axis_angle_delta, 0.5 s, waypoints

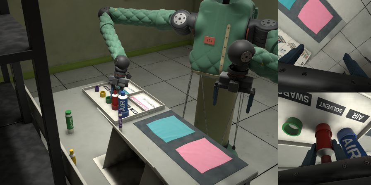R 531 -465 84, 40 0 -92, 0 100 0, 41. L 784 203 348, 0 0 -100, 0 100 0, 110. Base. Camera 1736 300 871, -79 -40 -47, -46 89 1

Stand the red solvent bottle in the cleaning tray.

right position: -0.1 0.0 -0.8; rotation: -0.41 0.90 0.12 0.4; gripper: 3.7
left position: 0.0 0.0 0.0; rotation: -0.71 -0.70 0.01 0.1
